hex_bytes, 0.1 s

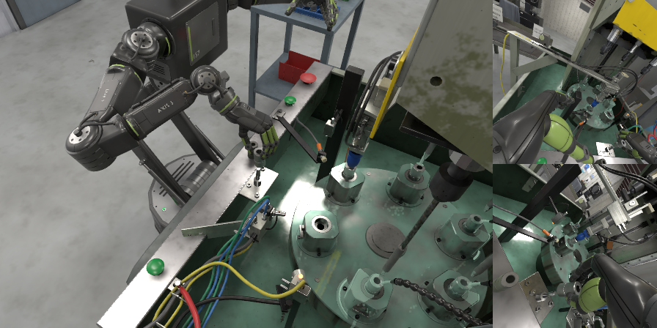R 45 674 618, 13 94 -32, 98 -17 -11, 20, tips 15 29 124, 21 62 125, 4 66 126, -12 59 122, -28 60 109. L 180 482 934, -28 50 -82, -96 -10 27, 96, tips 15 12 123, 21 -106 124, 4 -106 125, -13 -107 122, -28 -104 102. Camera 1719, 1 76 65, 100 -2 0

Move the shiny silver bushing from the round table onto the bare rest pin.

8207EE81F81D7997F4F1D800800800800800800800800800800800800800800800800800800800800800000800800800800800800800800800800800800800800800
